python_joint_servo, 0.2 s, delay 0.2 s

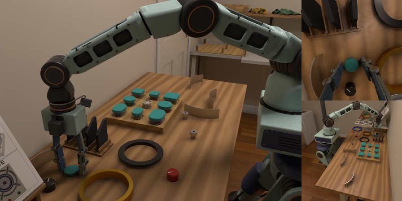R joints -41 63 -16 56 16 63 110, 577 366 23, 0 0 -100, -99 -12 0, 55. Torso joints 406. Base. Camera 145 845 496, 34 -85 -41, -93 -37 0
arm.servo_j([-0.720, 1.097, -0.277, 0.984, 0.271, 1.092, 1.915])
arm.gripper.move(0.055)
torso.move(0.406)
base.move(0.000, 0.000, 0.000)

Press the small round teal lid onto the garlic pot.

arm.servo_j([-0.718, 1.101, -0.276, 0.979, 0.272, 1.092, 1.915])
arm.gripper.move(0.015)
